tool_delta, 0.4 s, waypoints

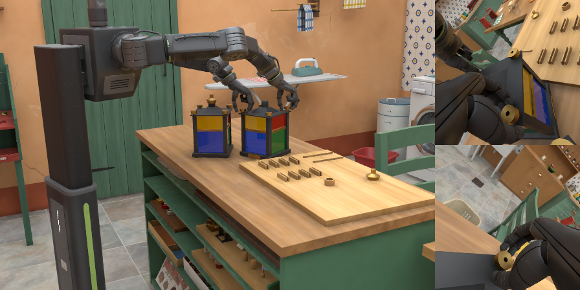R 264 379 1925, -1 100 -1, 97 1 26, 29, tips 12 18 105, 20 60 105, 5 60 105, -9 34 55, -18 33 48. L 85 380 1912, -1 100 1, -98 -2 20, 29, tips 13 -18 105, 20 -60 105, 5 -60 105, -8 -34 54, -18 -32 49. Base. Camera 572, -1 26 96, 100 3 0

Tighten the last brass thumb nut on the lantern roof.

R501501499499500396489t500506500i500495500m500495500r500500501l500499502 L500498499502502396489t500494500i500504500m500505500r500500501l500500500 B500500500
